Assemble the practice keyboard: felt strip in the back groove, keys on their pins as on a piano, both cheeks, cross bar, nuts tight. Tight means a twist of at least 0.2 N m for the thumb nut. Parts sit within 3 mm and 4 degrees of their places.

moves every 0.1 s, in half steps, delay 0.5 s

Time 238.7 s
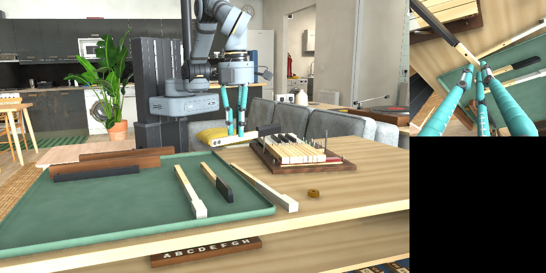C512 R524540466500600500561500421020e508445519

R563496523500468500500
R582498527500470500500
R589502528500472500500
R587504529499472499500
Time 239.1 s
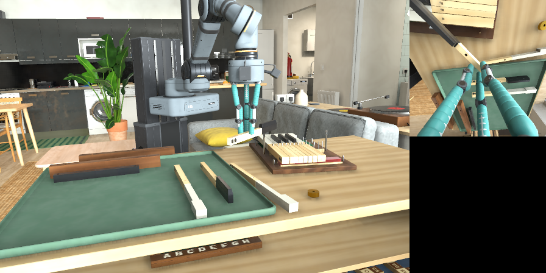C512 R531539469499600500579501439020e511445520

R589502531499470499500
R590500532499470499500
R590498529499472499500
R587496527500472497500
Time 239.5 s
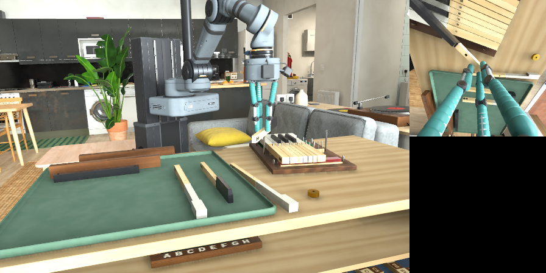C512 R547538474499600501593501463020e521447522

R582498527501472499500
R577504528500472500500
R556512519499482499500
R530520506
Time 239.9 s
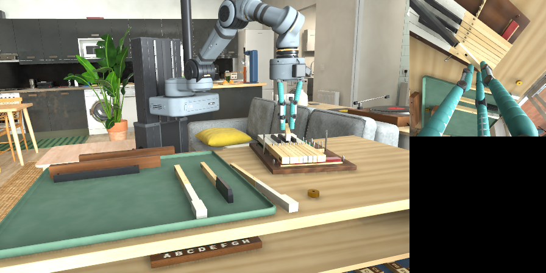C512 R566539480499600500599501484020e533452525

R511526497
R505530494
R503530497
R500526500
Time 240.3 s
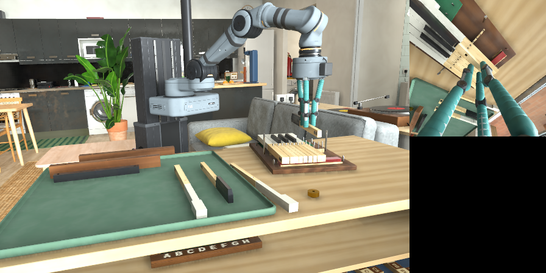C512 R582539485499600500600501503020e541459527

R499520501
R500512500
R499506499
hold
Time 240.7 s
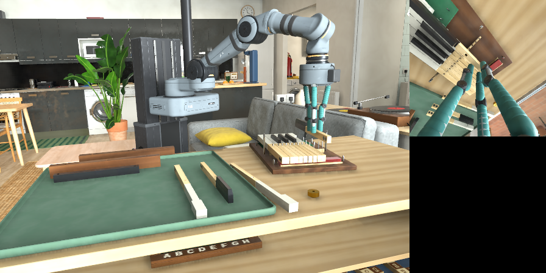C512 R587546486500600500600500505020e544464526

hold
hold
hold
R501500501
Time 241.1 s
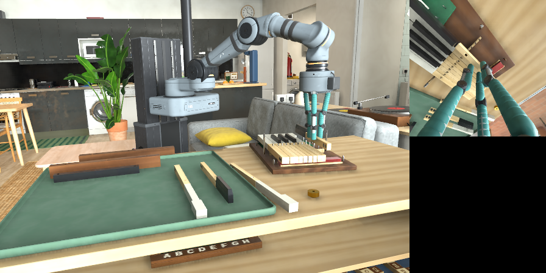C512 R587549486500600500600500505020e545464526

R501502501
R501504501
R500504503
R500504503
R500504503
R499504501
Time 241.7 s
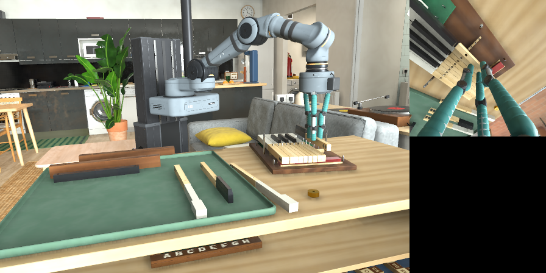C512 R587550486500600500600500505020e545464526

R500504500
R500504500
hold
hold
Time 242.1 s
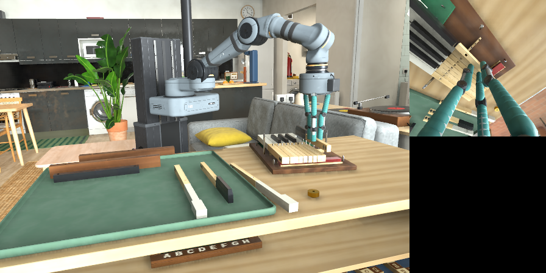C512 R587551486500600500600500505020e545464526

R500500500
hold
hold
hold
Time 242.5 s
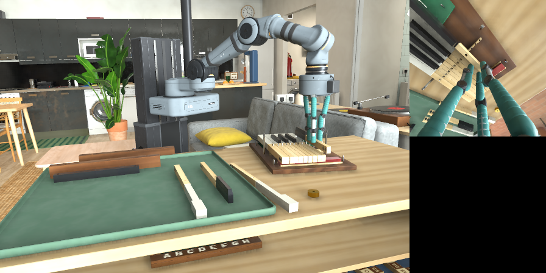C512 R587552486500600500600500505020e545465526

R500500500499500501500
R500502500497500500500
R500506500496500499500
R499506499494500500500
R500506500494500500500
R500508503496500499500
R500506503497500500500
R500504500
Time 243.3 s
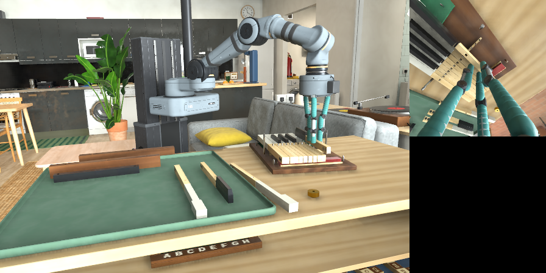C512 R587552486500600498600500505020e545464527

R499504499
R499506499
hold
R500502500
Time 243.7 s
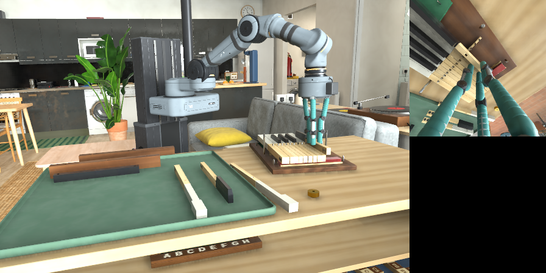C512 R586554486500600495600500505020e545462528

R500502500
R500502500
hold
hold
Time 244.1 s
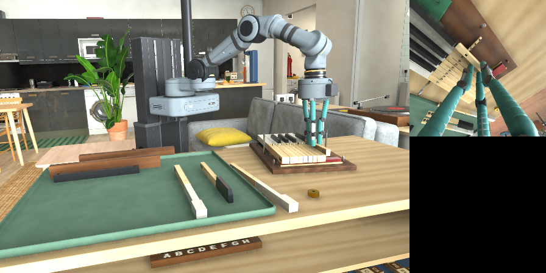C512 R586555486500600494600500505020e545462528

hold
R500500500500500500516
hold
hold
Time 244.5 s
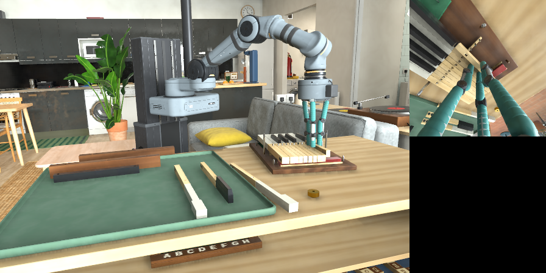C512 R586555486500600494600500505020e545463528

hold
hold
hold
hold
hold
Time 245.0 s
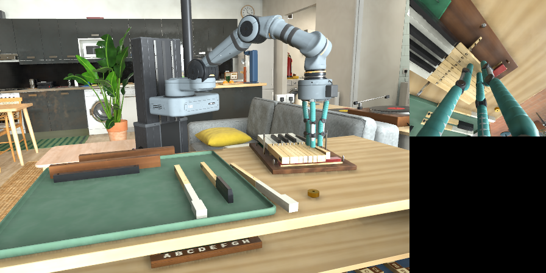C512 R586555486500600494600500505031e545463528

R500496500
R497492500
R493484499500502500500
R483480495500504500500
R454484485503514500500
R424488473503524500500
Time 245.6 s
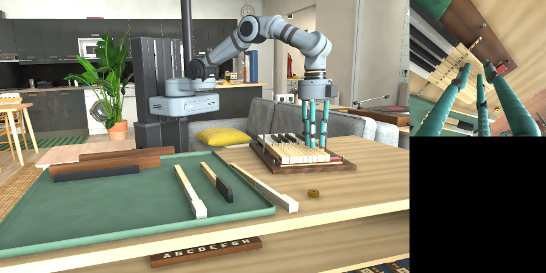C512 R586555486500600494600500505036e545463528

R407488465504526498500
R405488469506526500500
R407488471504528501500
R410488474504528501500
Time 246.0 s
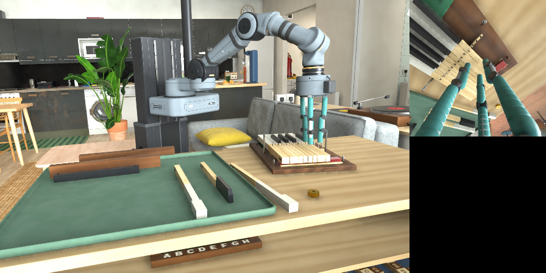C512 R584552485500600494600500502036e544460528

R410490474504526501500
R414492472503526500500e444484478
R434496477503530500500
R456498483501534501500
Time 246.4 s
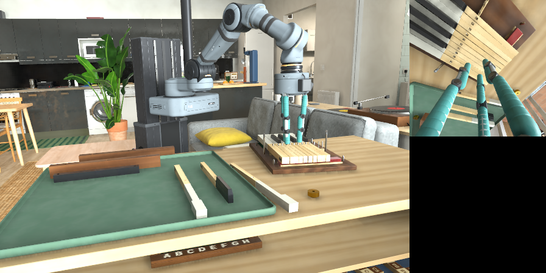C512 R561549478500600497598499480036e529452523

R467502488501538501500
R471504490500538500500
R470504488500538500500
R470502488500538503500
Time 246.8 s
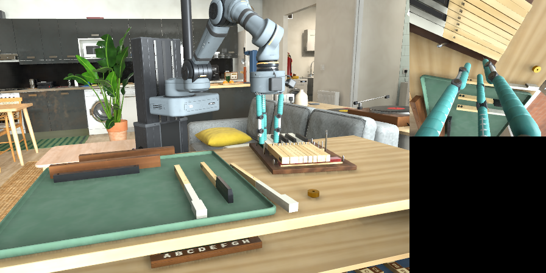C512 R543547473500600500591500459036e517448520

R471502487500538503500
R474504487500536500500
R471504487500538500500
R471502487500538500500
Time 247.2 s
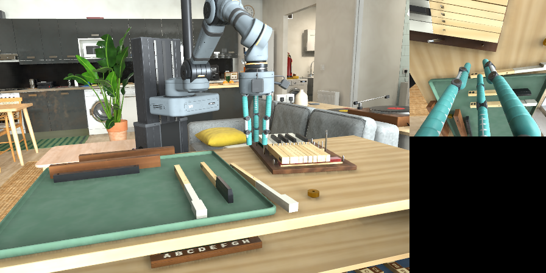C512 R536548470500600500576500435036e514448518

R471502487500536500500
R470504488500538500500
R470504488499538501500
R471504490499538501500
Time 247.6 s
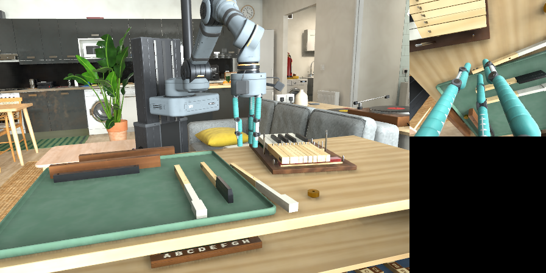C512 R530549467500600501554501416036e511448516

R471502490500538500500
R470500488500536500500
R468500487500536500500
R471502487500538500500
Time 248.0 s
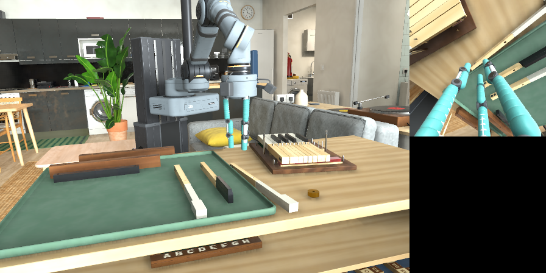C512 R523549465500600501527501404036e508449515

R473502485500538500500
R471504487499538501500
R470504486499538501500
R470504486500538500500
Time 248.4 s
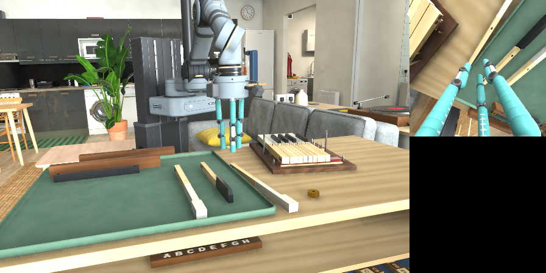C512 R517550462500600501499501400036e504449513

R470502486500536500500
R471502487500536500500
R471502487500538500500
R471502490500538500500
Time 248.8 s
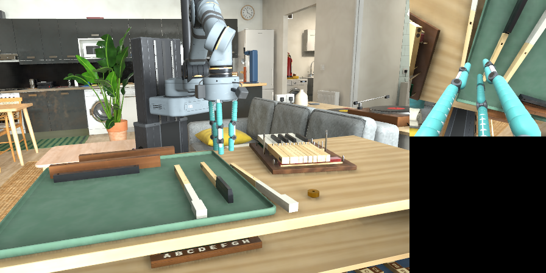C512 R510550460500600500470500405036e501450512

R471502487500538500500
R471504487500538500500
R467506483499538501500
R465508479499538501500
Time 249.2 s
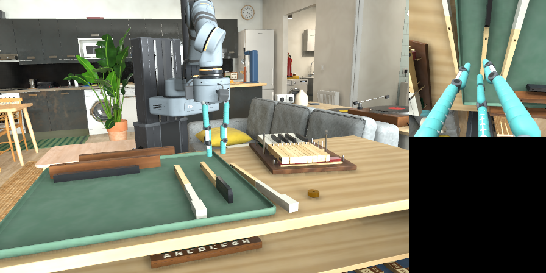C512 R505551457500600500447501415036e499452510

R462510476500536500500
R459510473500536500500
R461508475500538500500
R465508479500536500500
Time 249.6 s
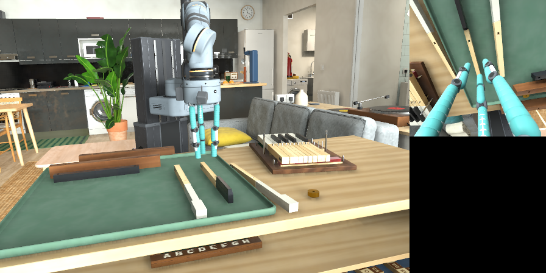C512 R497552454500600500422500437036e494454508

R474512484500526500500
R483514486499516501500
R493514493
R499508499
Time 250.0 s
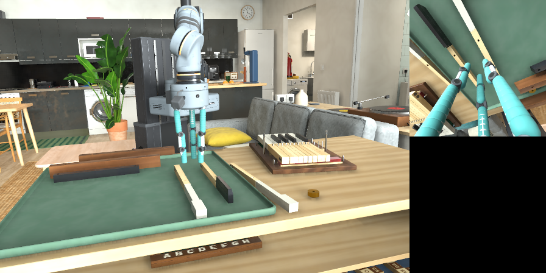C512 R488554448500600501407501462036e489459503

R501504501
hold
hold
hold
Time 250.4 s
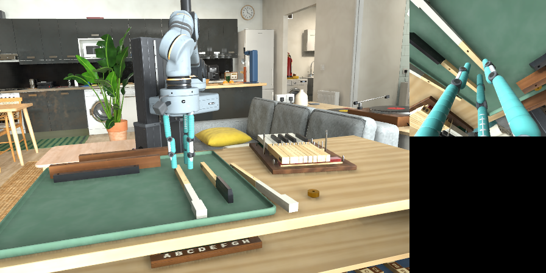C512 R484556446500600500403500475036e486462501

R500504500
R500510500
R500514500
R500516500
R500516500
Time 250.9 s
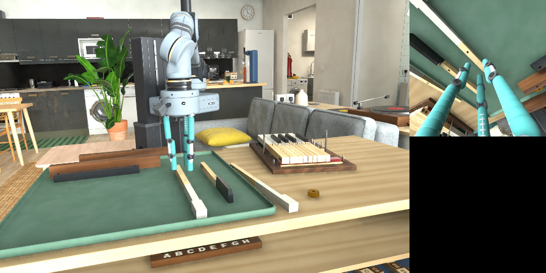C512 R484557446500600500403500475036e486463501

R500514500
R499512501
R499512501
R499510499
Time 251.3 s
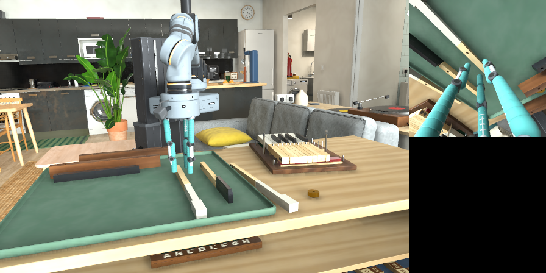C512 R484560446500600500403500475036e487464500

hold
hold
R500500500
hold
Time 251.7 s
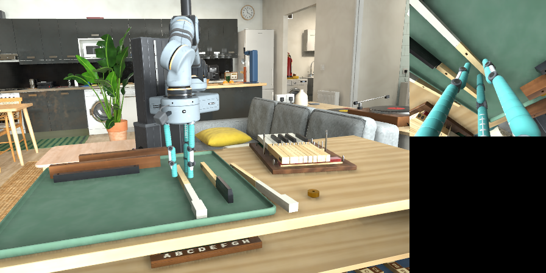C512 R484562446500600500403500475036e487465500

hold
R500500500500500500481
hold
hold
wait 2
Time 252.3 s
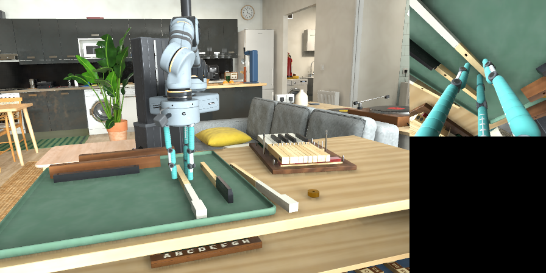C512 R484563446500600500403500475036e487466500

hold
hold
R500500500500500500490
hold
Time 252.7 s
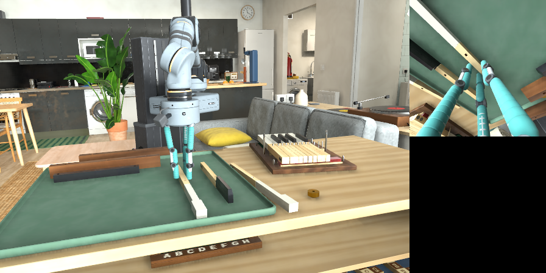C512 R484563446500600500403500475025e487466500

hold
hold
hold
R500490500
R500476497
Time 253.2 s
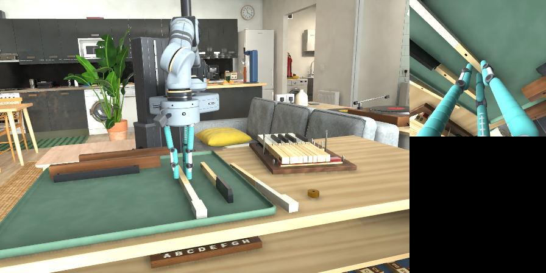C512 R484563446500600500403500475025e487466500

R499464499
R500460500500498500500
R510464507499488499500
R522472512501476499500
R528478517500468500500
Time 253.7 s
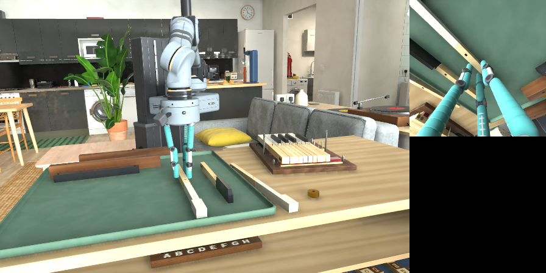C512 R484561446500600500403500475024e486465500

R529482519500464500500
R529482524500462500500
R531482526503462500500
R532482524503464500500
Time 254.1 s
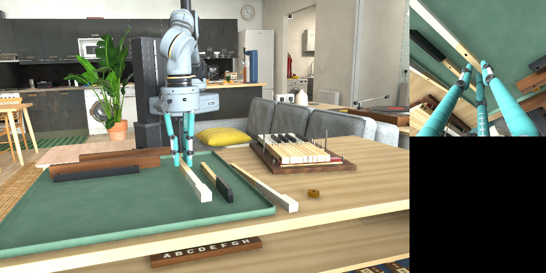C512 R486553447501600500406501466024e487460502

R532482521500464500500
R533482520500462500500
R533484520500462500500
R530490514501464499500
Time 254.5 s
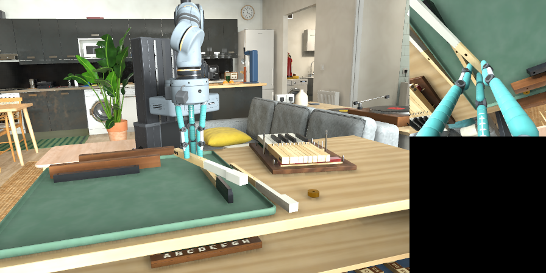C512 R492550451500600500417500444024e490456506

R526492510501464499500
R523494510500464500500
R524494512500464500500
R527494512500462500500
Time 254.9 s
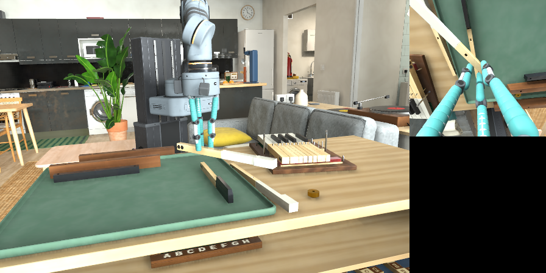C512 R500546456500600500439500420024e496450511

R526494510500462500500
R526496510501464499500
R526496510501464499500
R524496509500464500500
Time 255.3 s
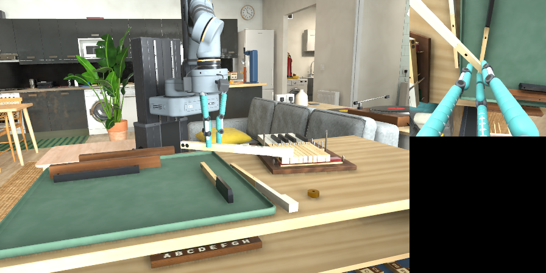C512 R506544458500600500464501407024e498449512

R526496510500464500500
R526494510500462500500
R524494512500462500500
R524494512499464499500
